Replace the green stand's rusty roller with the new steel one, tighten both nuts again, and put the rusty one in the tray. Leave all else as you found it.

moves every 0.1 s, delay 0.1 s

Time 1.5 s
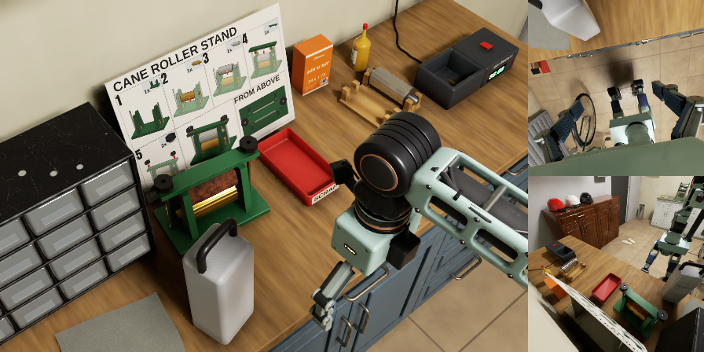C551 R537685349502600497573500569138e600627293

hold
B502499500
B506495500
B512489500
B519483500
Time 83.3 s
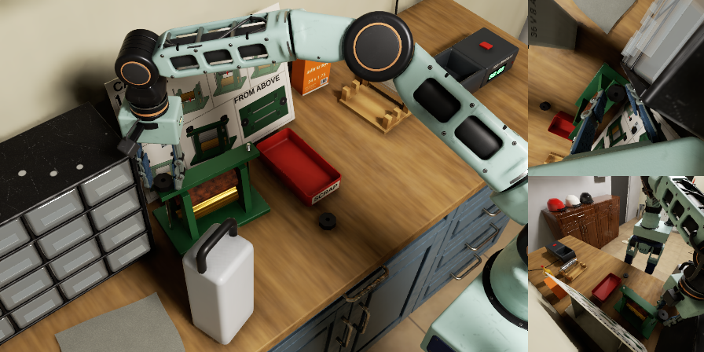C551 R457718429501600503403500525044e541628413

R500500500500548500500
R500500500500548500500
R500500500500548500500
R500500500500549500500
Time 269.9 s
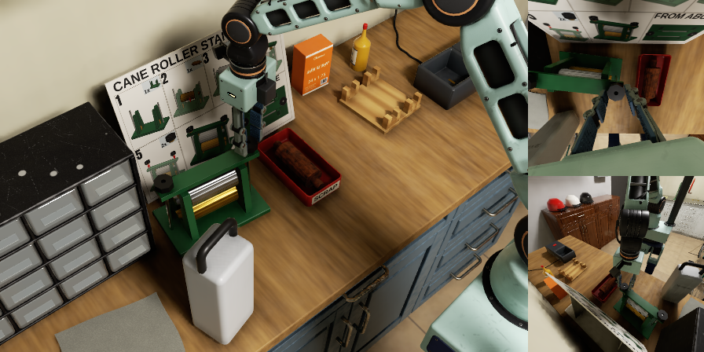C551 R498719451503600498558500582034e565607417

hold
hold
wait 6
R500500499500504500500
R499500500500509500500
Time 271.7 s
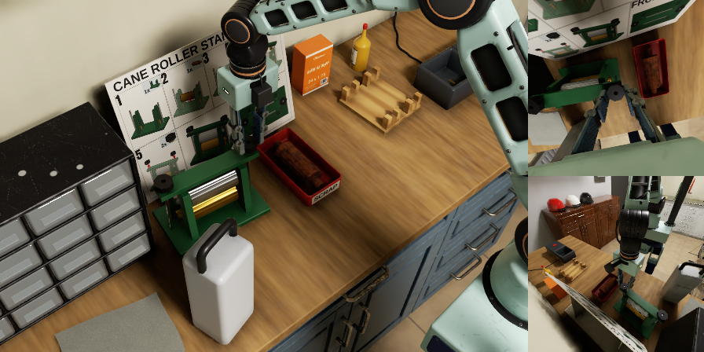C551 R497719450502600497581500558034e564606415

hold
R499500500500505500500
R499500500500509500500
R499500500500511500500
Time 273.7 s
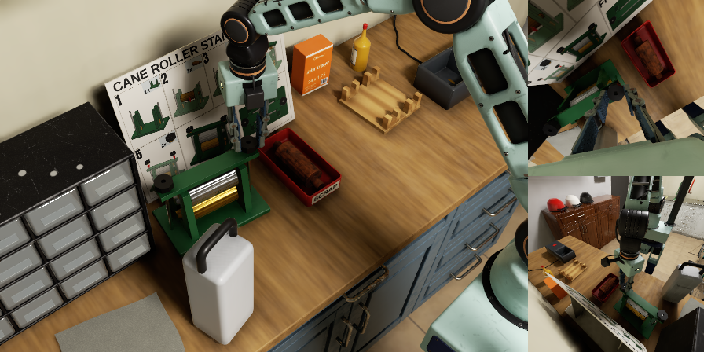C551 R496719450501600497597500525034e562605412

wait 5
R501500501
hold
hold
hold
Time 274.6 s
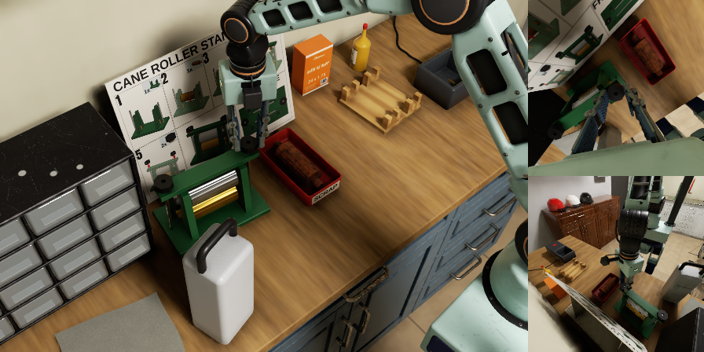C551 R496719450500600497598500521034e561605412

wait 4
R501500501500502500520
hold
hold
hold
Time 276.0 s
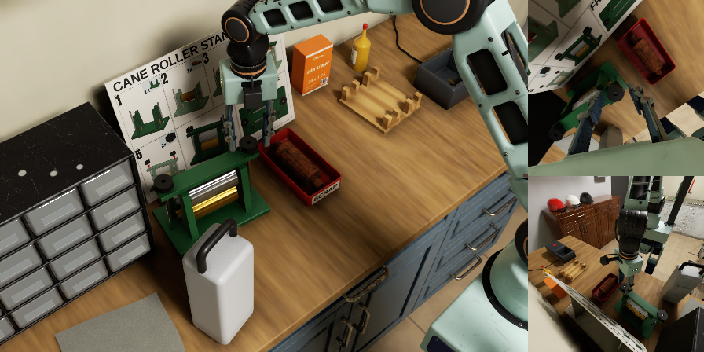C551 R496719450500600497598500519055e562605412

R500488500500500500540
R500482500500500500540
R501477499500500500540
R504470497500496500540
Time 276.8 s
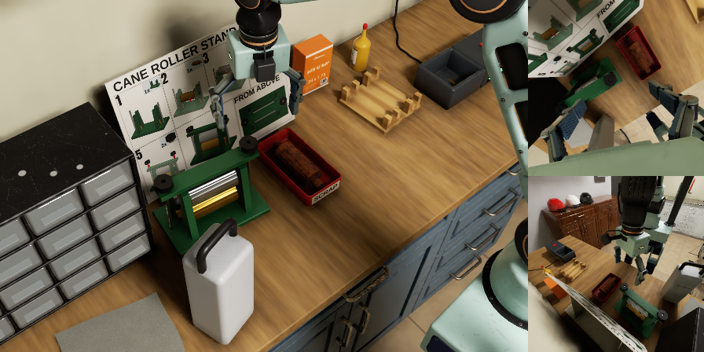C551 R505698446500600498594501534138e572594404

R528484484499489499500
R530485484499489499500
R531485484500489500500
R531484482500489499500
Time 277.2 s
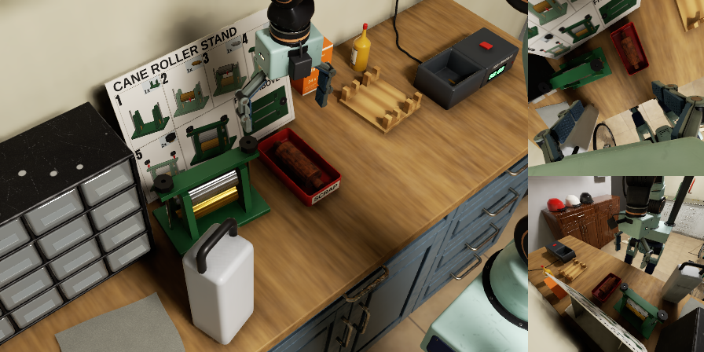C551 R517692440500600498588501547138e582586395

R530484482499490499500
R530485483499490499500
R530486483499489499500
R526487485499490499500
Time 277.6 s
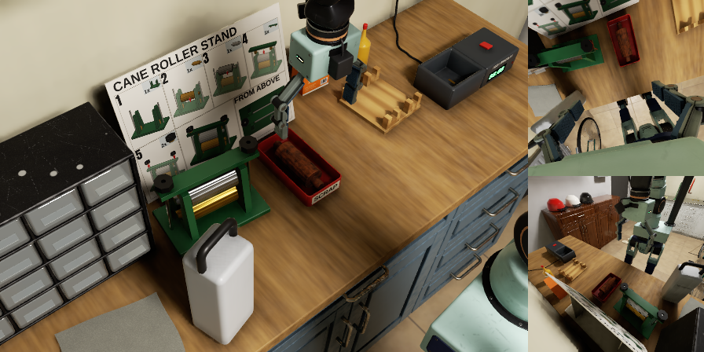C551 R530686432501600498579500561138e592580383

R521489488499493499500
R516492492500495499500
R511494494500496499500
R505496497
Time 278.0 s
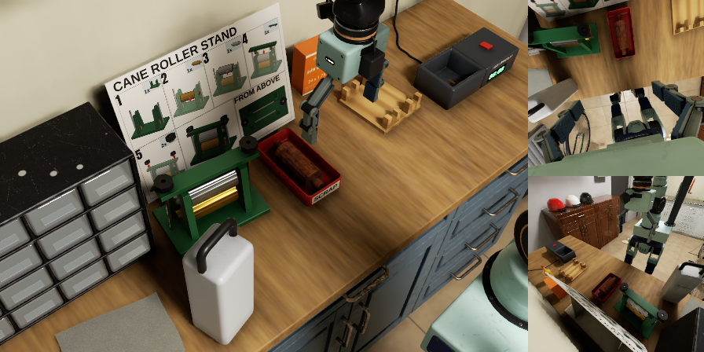C551 R538682428502600498573500568138e597578375

hold
hold
hold
hold
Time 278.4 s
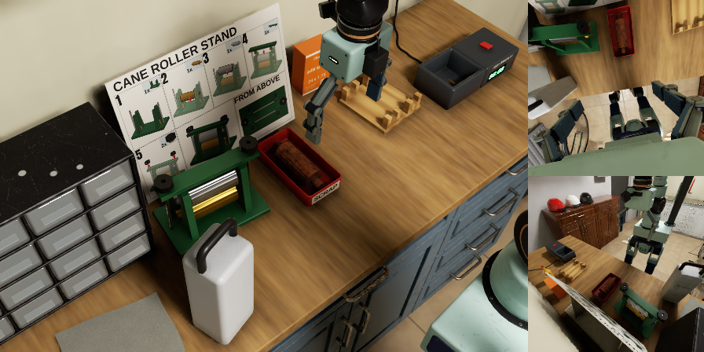C551 R538681428502600498573500568138e597578375

hold
hold
hold
hold
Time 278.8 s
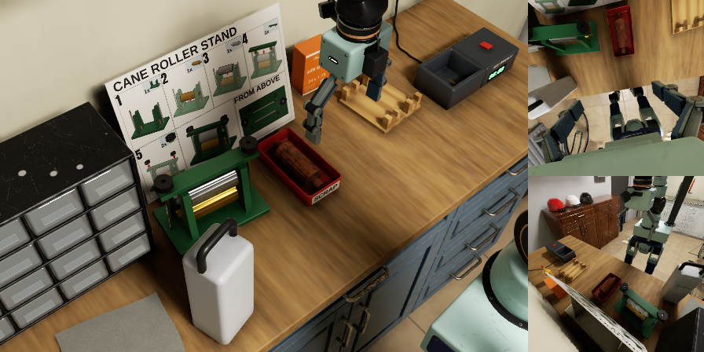C551 R538681428502600498573500568138e597578375

hold
hold
hold
hold
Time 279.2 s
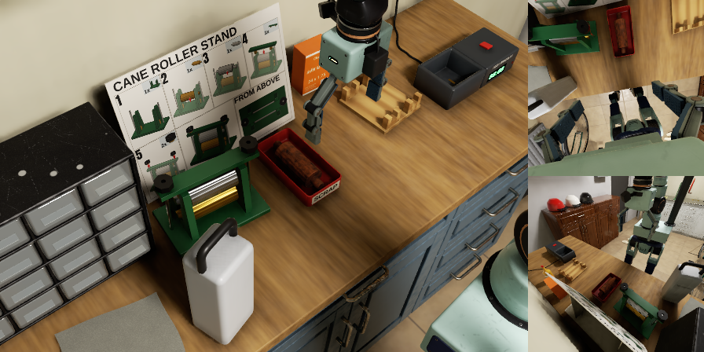C551 R538681428502600498573500568138e597578375

done
